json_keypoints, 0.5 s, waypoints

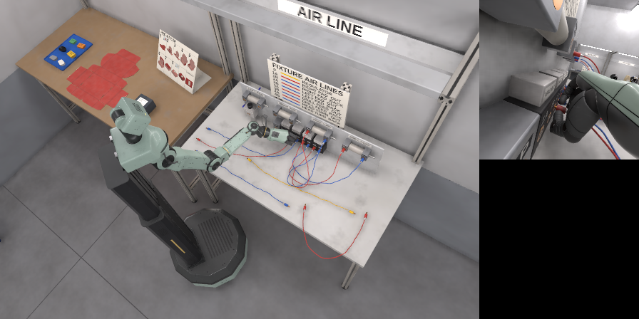R 790 84 47, 59 -14 -79, 44 -77 47, 8, tips 22 37 128, 24 76 130, 8 52 89, -13 49 79. Base. Camera 254 -1001 1925, 9 51 -86, 90 -41 -15
{"arm": {"points": [719.4, 101.4, 142.5, 784.3, 95.0, 40.9, 796.4, 73.9, 53.7], "thumb": [22.3, 37.5, 128.3], "index": [23.5, 75.9, 130.4], "middle": [8.1, 52.3, 89.3], "ring": [-13.4, 48.6, 79.1]}, "base": [0.0, 0.0, 0.000]}

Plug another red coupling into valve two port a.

{"arm": {"points": [711.2, 94.9, 139.0, 776.9, 87.4, 37.9, 788.7, 66.2, 50.9], "thumb": [22.3, 37.4, 128.3], "index": [23.5, 75.6, 130.4], "middle": [7.4, 52.8, 89.1], "ring": [-13.4, 48.6, 79.6]}}
